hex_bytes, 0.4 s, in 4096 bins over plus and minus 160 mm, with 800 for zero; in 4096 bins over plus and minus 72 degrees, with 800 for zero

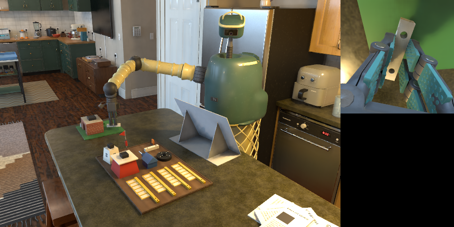R -377 734 1753, 2 100 0, -14 0 99, 18. Base. Camera 797, 0 36 93, 100 0 0

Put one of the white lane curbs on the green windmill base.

80180D82B800800800FFF800800800
